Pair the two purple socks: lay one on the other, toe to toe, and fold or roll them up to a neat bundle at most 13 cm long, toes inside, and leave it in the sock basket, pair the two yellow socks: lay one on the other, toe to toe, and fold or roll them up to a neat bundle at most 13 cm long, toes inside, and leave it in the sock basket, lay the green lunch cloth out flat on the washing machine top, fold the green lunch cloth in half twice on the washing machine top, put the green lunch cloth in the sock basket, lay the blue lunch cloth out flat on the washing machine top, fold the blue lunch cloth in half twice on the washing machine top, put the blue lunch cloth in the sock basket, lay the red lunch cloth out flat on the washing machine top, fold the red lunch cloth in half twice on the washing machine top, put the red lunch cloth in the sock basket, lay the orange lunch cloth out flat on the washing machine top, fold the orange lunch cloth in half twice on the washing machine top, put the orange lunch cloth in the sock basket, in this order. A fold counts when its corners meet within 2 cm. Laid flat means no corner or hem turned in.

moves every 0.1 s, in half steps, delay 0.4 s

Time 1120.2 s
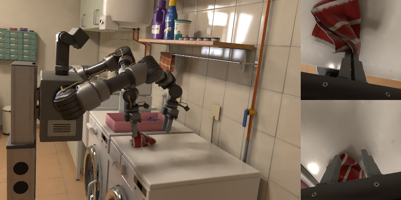C511 R530610628485599495531500405044e501526580 L491617614516598506537500407004e467520661

R508496494 L510520476
R508494494498502500500 L510520478
R506496494 L508518482500502498500
R504496494 L506514486
R504496494500502500500 L504508490500502500513
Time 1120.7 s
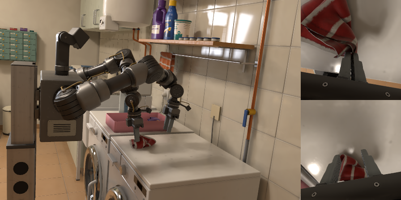C511 R532609626485599495529500404044e502526580 L494621607516599506535500406004e469524654

hold
R504500496 L500500498500500500526
R502500496
L500498500500500500519
R500498496
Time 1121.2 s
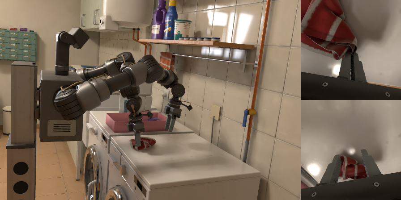C511 R534608625485599494528499404044e501526579 L496625603516598506534500406015e470527650

R500500496 L498496500
R500500496 L498488504
R498500496 L496478508
L494466514
R498500496 L492456518
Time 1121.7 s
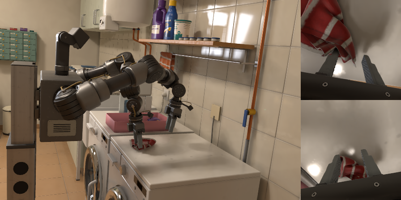C511 R534608624485599494528499404044e502526579 L496625603516598506534500406050e470526650

R498500496 L492450524
R496500496 L490452526
L490460528
R498498496 L488470530
R498498496 L486482534500496500500e486478534
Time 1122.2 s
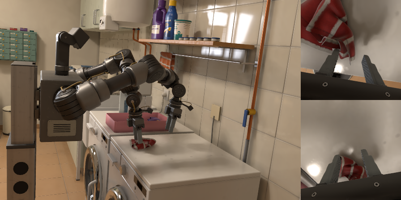C511 R534608623485599494528499404044e502525577 L495617606516598506534500406050e467520655

R498500496 L486490540498490500500
R498500498 L484496546498484500500
R498500498 L480496550496478500500
R498500498 L478498554496474498500
R498500498 L480498554496472498500
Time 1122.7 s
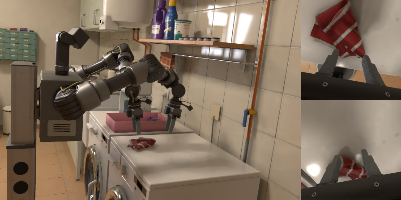C511 R533608622485599494528499404044e503524576 L492609614517598506536500407050e463514664

R496500498 L482498550496474500500
L484498544496476500500
L488498532498482500500
L492500522498488500500
R500498498 L494500510500494500500
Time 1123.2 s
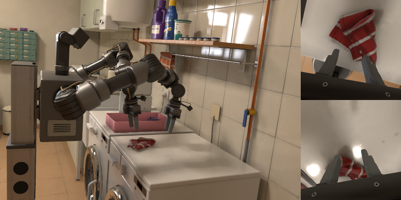C511 R533608621485599495528499404044e503524575 L487608627517598506554496416050e461514677

L498500504
hold
hold
L500500502500498500500
L500500504500494500500
